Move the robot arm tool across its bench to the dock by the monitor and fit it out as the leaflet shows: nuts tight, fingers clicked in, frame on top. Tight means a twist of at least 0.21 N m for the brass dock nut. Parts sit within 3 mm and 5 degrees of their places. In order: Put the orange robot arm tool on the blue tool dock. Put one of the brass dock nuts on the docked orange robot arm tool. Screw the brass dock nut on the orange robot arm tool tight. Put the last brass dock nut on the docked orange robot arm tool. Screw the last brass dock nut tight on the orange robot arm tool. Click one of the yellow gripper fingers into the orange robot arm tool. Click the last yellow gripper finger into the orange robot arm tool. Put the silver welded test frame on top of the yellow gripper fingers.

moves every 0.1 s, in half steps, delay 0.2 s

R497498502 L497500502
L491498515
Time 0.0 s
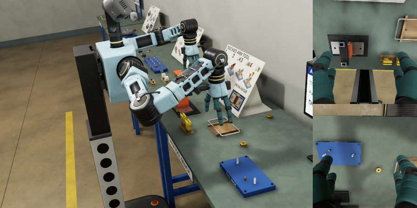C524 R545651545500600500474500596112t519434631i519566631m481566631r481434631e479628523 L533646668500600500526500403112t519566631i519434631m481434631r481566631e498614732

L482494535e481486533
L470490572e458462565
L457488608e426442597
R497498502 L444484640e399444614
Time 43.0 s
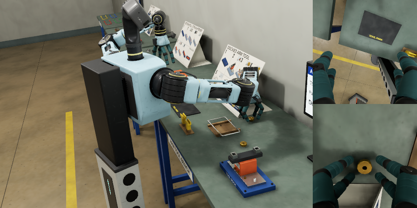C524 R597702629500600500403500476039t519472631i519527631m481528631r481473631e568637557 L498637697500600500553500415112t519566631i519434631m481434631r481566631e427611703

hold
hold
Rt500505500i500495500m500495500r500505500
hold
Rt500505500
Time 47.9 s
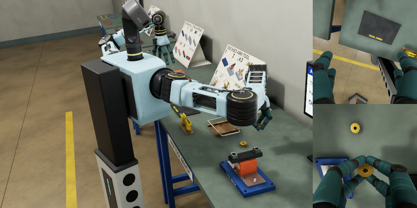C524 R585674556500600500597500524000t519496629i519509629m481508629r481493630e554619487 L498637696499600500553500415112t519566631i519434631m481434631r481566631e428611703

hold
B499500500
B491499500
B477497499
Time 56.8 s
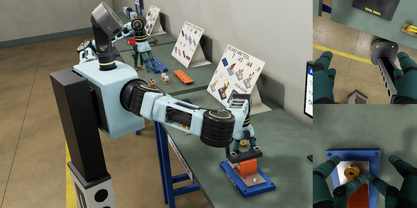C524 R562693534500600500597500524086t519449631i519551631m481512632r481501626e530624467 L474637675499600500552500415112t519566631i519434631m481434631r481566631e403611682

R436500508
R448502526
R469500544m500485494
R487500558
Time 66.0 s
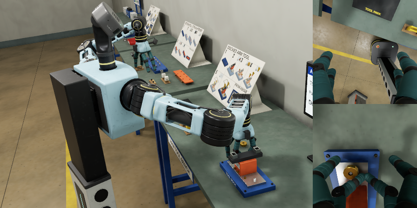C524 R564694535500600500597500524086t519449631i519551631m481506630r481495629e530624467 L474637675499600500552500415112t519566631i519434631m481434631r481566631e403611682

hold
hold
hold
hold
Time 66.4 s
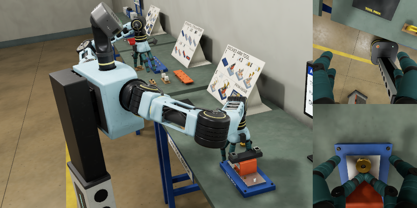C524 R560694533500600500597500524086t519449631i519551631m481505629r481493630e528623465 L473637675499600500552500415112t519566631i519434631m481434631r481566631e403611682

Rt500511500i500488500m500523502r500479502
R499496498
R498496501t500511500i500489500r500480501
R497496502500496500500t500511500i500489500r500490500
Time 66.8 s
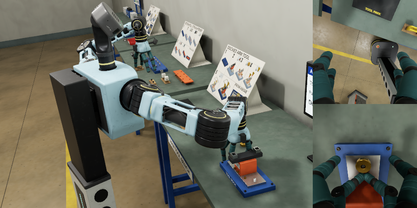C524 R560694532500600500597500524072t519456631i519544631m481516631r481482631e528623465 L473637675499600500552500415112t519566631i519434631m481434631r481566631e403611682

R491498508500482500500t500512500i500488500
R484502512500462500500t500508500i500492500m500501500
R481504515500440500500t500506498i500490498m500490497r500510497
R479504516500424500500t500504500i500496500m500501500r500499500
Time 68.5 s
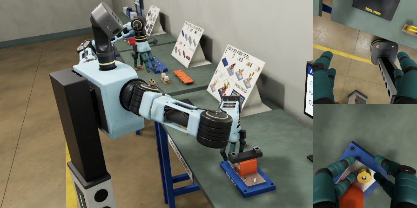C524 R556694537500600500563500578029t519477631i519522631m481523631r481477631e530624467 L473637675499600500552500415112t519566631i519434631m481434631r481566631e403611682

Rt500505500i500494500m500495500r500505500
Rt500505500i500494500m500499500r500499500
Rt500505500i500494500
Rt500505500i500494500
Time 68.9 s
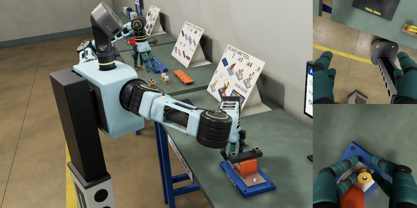C524 R556694536500600500563500578018t519483631i519516631m481521632r481478632e529624467 L473637675499600500552500415112t519566631i519434631m481434631r481566631e403611682

Rt500505500i500494500
Rt500505500i500494500
Rt500505500i500494500
Rt500505500i500494500
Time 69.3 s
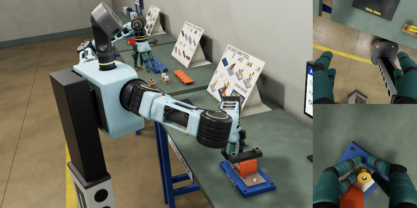C524 R556695537500600500563500578005t519489631i519510631m481521631r481477631e529624467 L473637675499600500552500415112t519566631i519434631m481434631r481566631e403611682

Rt500505500
Rt500502499i500496498m500495499r500505499
R499498498500502500500t500510495i500484491m500482494r500518494
R500498500500514500500t500518489i500471480m500469485r500531486
R501498502500526500500t500524484i500465472m500461476r500539478
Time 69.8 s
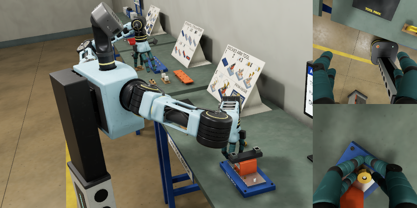C524 R556695537500600500563500578000t519493631i519506632m481520631r481478631e529624467 L473637675499600500552500415112t519566631i519434631m481434631r481566631e403611682

R502498503500538500500r500538478
R502498503500542500500
R502498503499544498500
R504498502499542498500
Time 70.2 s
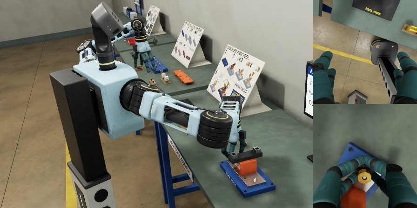C524 R556695537500600500575501566000t519495629i519504630m481518631r481480631e530625468 L473637675499600500552500415112t519566631i519434631m481434631r481566631e403611682

R504498502500534500500
R503498501500526500500
R500498500500520500500
R500498500500516500500
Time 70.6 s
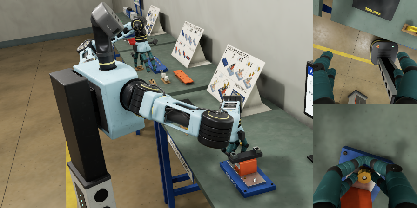C524 R557695538500600499586501551000t519495629i519504630m481518631r481480631e530625468 L473637675499600500552500415112t519566631i519434631m481434631r481566631e403611682

R500498500500516500500
R497498499500496500500
hold
hold
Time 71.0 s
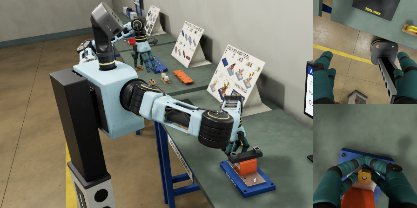C524 R557695538499600500590501544000t519495629i519504630m481518631r481480631e531625468 L473637675499600500552500415112t519566631i519434631m481434631r481566631e403611682

hold
hold
R502498499500516500500
R503498501500530500500
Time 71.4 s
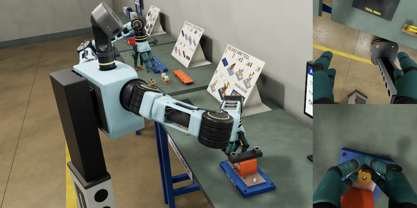C524 R557695538499600500588501548000t519495629i519504630m481518631r481480631e531625468 L473637675499600500552500415112t519566631i519434631m481434631r481566631e403611682

R503498501500530500500
hold
hold
hold
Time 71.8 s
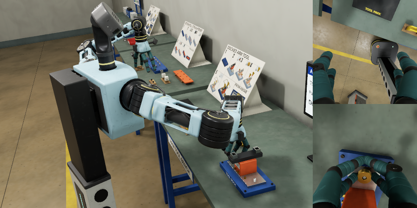C524 R558695538499600500593501537000t519495629i519504630m481518631r481480631e531625469 L473637675499600500552500415112t519566631i519434631m481434631r481566631e403611682

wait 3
R499498498
Rt500517489i500471478m500466481r500534482
R500496500t500501497i500491493m500483493r500518493
R500494500t500483501i500516500m500503499r500499499
R497490499t500479502i500524501m500509500r500493500
R499474498m500511500r500492500
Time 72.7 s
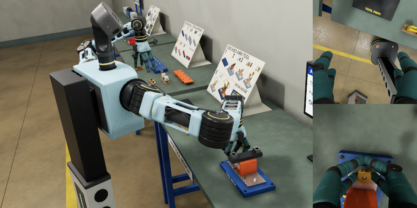C524 R558694538499600500593501536000t519492629i519504629m481519631r481479631e531625469 L473637675499600500552500415112t519566631i519434631m481434631r481566631e403611682

R499454498500506500500r500493500
R502432506500522500500m500504500r500497500
R506418517500542500500
R513426539500568500500m500499500r500501500
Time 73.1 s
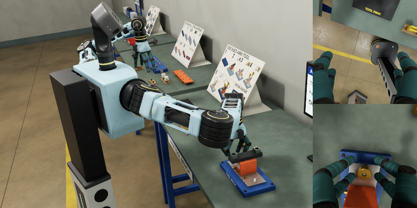C524 R558688538499600500595501532038t519473631i519527631m481529631r481471631e530624468 L473637675499600500552500415112t519566631i519434631m481434631r481566631e403611682

R523444561500588500500
R530468576500600500500
R533486581499606498500
R533496578499606498500e542516580
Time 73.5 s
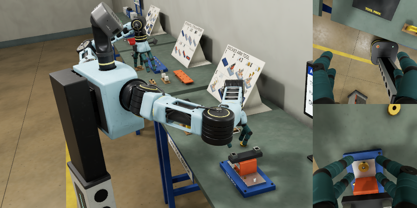C524 R560679544499600500600501497039t519473631i519527631m481528631r481472631e536625475 L473637675499600500552500415112t519566631i519434631m481434631r481566631e403611682

R531504575501608497500
R530510576501608497500
R530520576501608497500
R530536576501604497500
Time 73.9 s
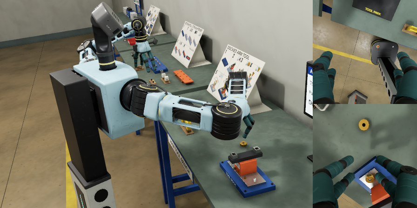C524 R566678557499600500581500442039t519473631i519528631m481528631r481472631e542628487 L473637675499600500552500415112t519566631i519434631m481434631r481566631e403611682

R529552572501596497500
R522560553501572497500
R513560532501548497500
R506544513
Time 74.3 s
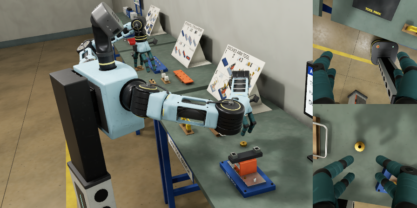C524 R572685571499600499533500405039t519473631i519528631m481528631r481472631e546632499 L473637675499600500552500415112t519566631i519434631m481434631r481566631e403611682

hold
hold
hold
hold
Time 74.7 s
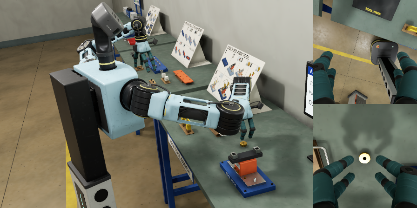C524 R573691573500600499522499403039t519473631i519528631m481528631r481472631e545634501 L473637675500600500552500415112t519566631i519434631m481434631r481566631e403611682

hold
R501524497501498502500
R501548497503496501500
R502564499
R500560500
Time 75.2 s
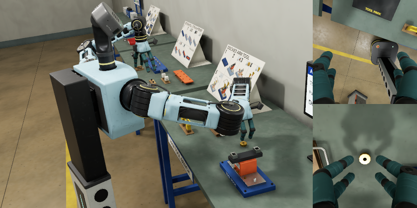C524 R573693573500600500523500403039t519473631i519528631m481528631r481472631e545635501 L473637675499600500552500415112t519566631i519434631m481434631r481566631e403611682

R500542500
R499522498
hold
hold
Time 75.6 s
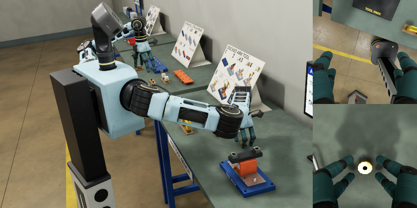C524 R574702573500600501524501403039t519473631i519528631m481528631r481472631e544638502 L473637675499600500552500415112t519566631i519434631m481434631r481566631e403611682

hold
Rt500505500i500495500m500496500r500504500
hold
Rt500505500m500496500r500504500
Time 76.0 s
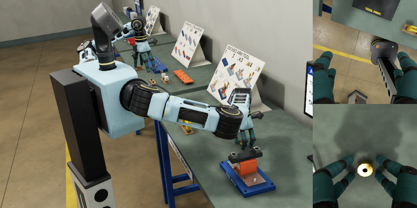C524 R574702573500600501524501403035t519475631i519526631m481527631r481473631e544638502 L473637675499600500552500415112t519566631i519434631m481434631r481566631e403611682

Rt500505500i500495500m500496500r500504500
Rt500505500i500496500m500496500r500504500
Rt500505500i500496500m500496500r500504500
Rt500505500i500496500m500496500r500504500
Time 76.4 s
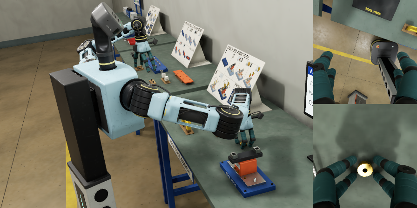C524 R574702573500600501524501403024t519481631i519521631m481522631r481478631e544638502 L473637675499600500552500415112t519566631i519434631m481434631r481566631e403611682

Rt500505500i500496500m500496500r500504500
Rt500505500i500496500m500496500r500504500
Rt500505500i500496500m500496500r500504500
Rt500505500i500496500m500496500r500504500
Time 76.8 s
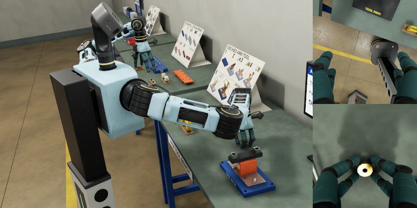C524 R574702573500600501524501403014t519487631i519516631m481518631r481482631e544638502 L473637675499600500552500415112t519566631i519434631m481434631r481566631e403611682

Rt500505500i500496500m500496500r500504500
Rt500505500i500496500m500499500r500499500
Rt500505499i500496500m500502500
Rt500500499i500496500
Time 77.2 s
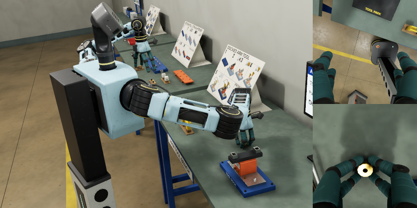C524 R574702573500600501524501403005t519491631i519513631m481514631r481485631e544638502 L473637675499600500552500415112t519566631i519434631m481434631r481566631e403611682

Rt500502499i500498499m500498499r500502499
Rt500504498i500494497m500490497r500508498
Rt500506498i500493497r500510497
Ri500496498m500493498r500506498
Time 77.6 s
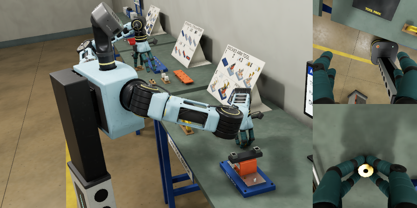C524 R574702573500600501524501403000t519494630i519509630m481515630r481485630e544638502 L473637675499600500552500415112t519566631i519434631m481434631r481566631e403611682

Ri500495498m500494498r500506498
Rt500505498i500493497m500493497r500507498
Rt500506497i500492496m500491496r500508497
Ri500491496
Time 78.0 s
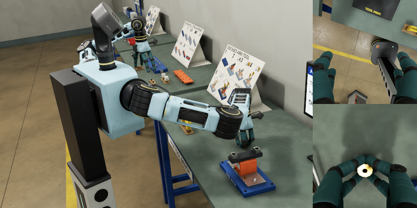C524 R574702573500600501524501403000t519495630i519508630m481512630r481489629e544638502 L473637675499600500552500415112t519566631i519434631m481434631r481566631e403611682

Rt499507497m500491497r500508497
Ri500491496m500491497
hold
Ri500490496m500490496r500508497
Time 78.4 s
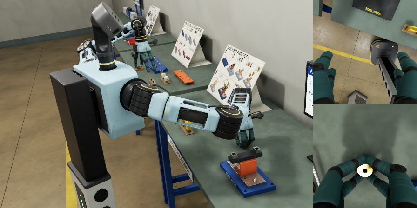C524 R574702573500600501524501403000t519496630i519508630m481511630r481490629e544638502 L473637675499600500552500415112t519566631i519434631m481434631r481566631e403611682

hold
Rt499507497r500509497
Rt499508497i500489495m500490496r500509496
Rm500489496r500510496
R497496499t499509496i500488494m500488495r500510495
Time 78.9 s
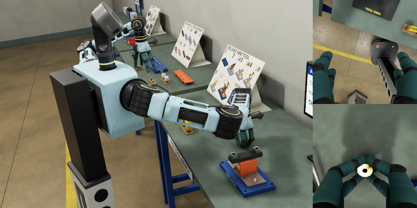C524 R574702573500600501524501403000t519496630i519508630m481510630r481490630e544638502 L473637675499600500552500415112t519566631i519434631m481434631r481566631e403611682

R497480499i500487494r500511495
R496456498500504500500
R498422489500516500500m500488494r500511495
R498392478500530500500
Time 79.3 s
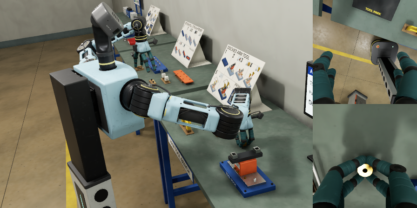C524 R573700573500600501524501403000t519496630i519508630m481510630r481491629e545637502 L473637675499600500552500415112t519566631i519434631m481434631r481566631e403611682

R497374447500548500500
R499372413498562501500
R496390379498572501500
R495412354499578503500
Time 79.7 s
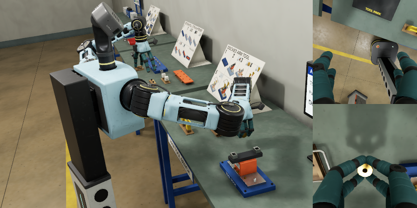C524 R573682567501600501502501400000t519496630i519508630m481509629r481491629e544631495 L473637675499600500552500415112t519566631i519434631m481434631r481566631e403611682

R489436338499582503500
R490450331499586503500
R490456331497588502500
R491458333497588502500
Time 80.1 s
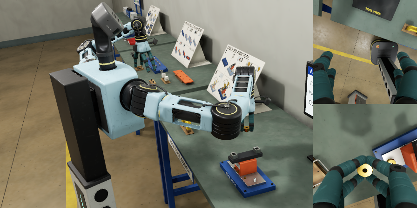C524 R572670543501600501459502409000t519496630i519508630m481509629r481491629e536624475 L473637675499600500552500415112t519566631i519434631m481434631r481566631e403611682

R490470336499586503500
R490490340499584503500
R490534357499580503500
R486576381498574501500e426472455
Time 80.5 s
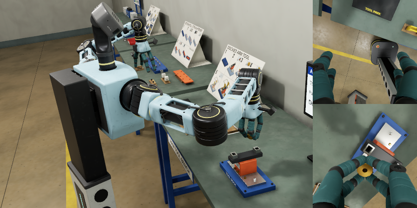C524 R570665517500600501422501438000t519496630i519508630m481509629r481491629e520615458 L473637675499600500552500415112t519566631i519434631m481434631r481566631e403611682

R487610423498562501500
R489620457498548501500
R494604483498530501500
R496578493
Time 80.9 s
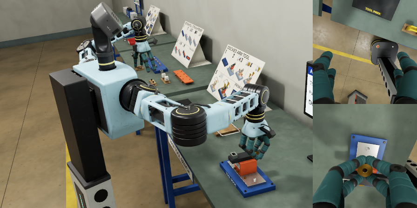C524 R568680502500600501405500470000t519496630i519508630m481509629r481491629e510612453 L473637675499600500552500415112t519566631i519434631m481434631r481566631e403611682

R496544498
R496520498
hold
hold
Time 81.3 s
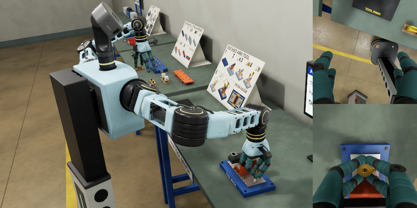C524 R568690501499600500403499477000t519496630i519508630m481509629r481491629e512613453 L473637675499600500552500415112t519566631i519434631m481434631r481566631e403611682

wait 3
R498498501
hold
hold
R498498501
R498500504
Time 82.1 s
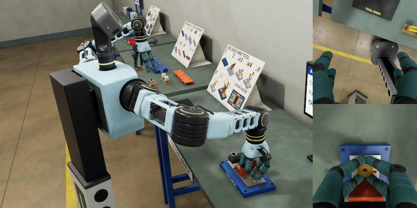C524 R568690501499600500403499476000t519496630i519508630m481509629r481491629e512613454 L473637675499600500552500415112t519566631i519434631m481434631r481566631e403611682

R498504504
R499508503
R500510500
R499510498
R497510499
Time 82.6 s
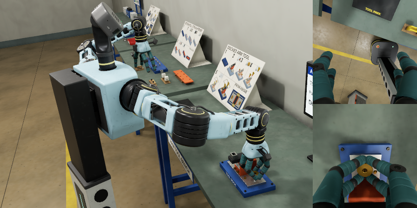C524 R568691502499600500403499476000t519496630i519508630m481509629r481491629e512613454 L473637675499600500552500415112t519566631i519434631m481434631r481566631e403611682

R497508499
R497508499
R499508498
R497508499
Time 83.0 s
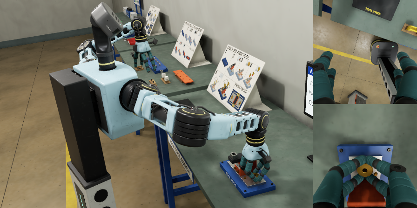C524 R568693502499600500403499476000t519496630i519508630m481509629r481491629e513614454 L473637675499600500552500415112t519566631i519434631m481434631r481566631e403611682

hold
R500502500
hold
hold
R498500501m500489495
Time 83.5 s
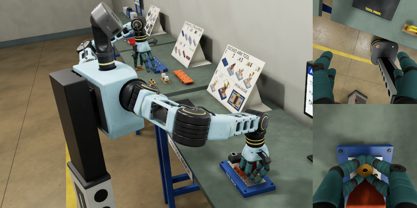C524 R568694502499600500403499476000t519496630i519508630m481509629r481491629e513614454 L473637675500600500552500415112t519566631i519434631m481434631r481566631e403611682

R498498504t499502498i500493497m500495498r500504498
R498496504t499489501i500506500m500506501r500493501
R497494507t499481501i500514501m500514502r500486502
R495492508t499480501i500516501m500515502r500485502
R494490509t500484500i500515501m500513501
Rt500495500i500508501m500506501r500494501
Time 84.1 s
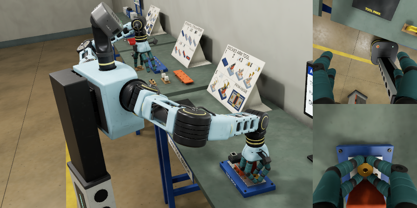C524 R568693502499600500403499476021t519481631i519518631m481519631r481482630e513614454 L473637675499600500552500415112t519566631i519434631m481434631r481566631e403611682

Ri500502500m500502500r500498500
Rt500502500i500499500
Rm500499500
hold
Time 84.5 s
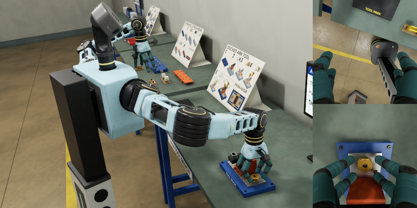C524 R567692503499600500403499476034t519475631i519525631m481525631r481476631e513614454 L473637675499600500552500415112t519566631i519434631m481434631r481566631e403611682

hold
Rt500480500i500514501m500493502r500507501
Rt500473500i500516501m500491500r500509500
Ri500516501m500490499r500509500
Ri500516500m500488498r500510499
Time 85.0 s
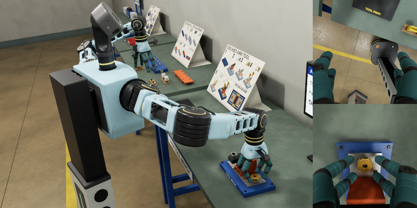C524 R567692503499600500403499476063t519456632i519535632m481518632r481482631e513614454 L473637675499600500552500415112t519566631i519434631m481434631r481566631e403611682

Ri500514499m500489497r500510498
Rm500490498r500510498
Rt500499500
hold
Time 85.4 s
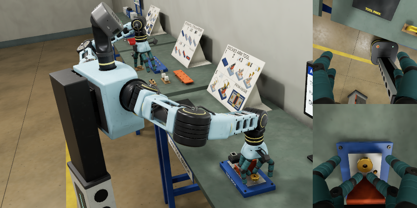C524 R567692503499600500403499476083t519449631i519549632m481508630r481491630e513614454 L473637675499600500552500415112t519566631i519434631m481434631r481566631e403611682

hold
R522502498m500498499
R543506494
R554506484
R547504473
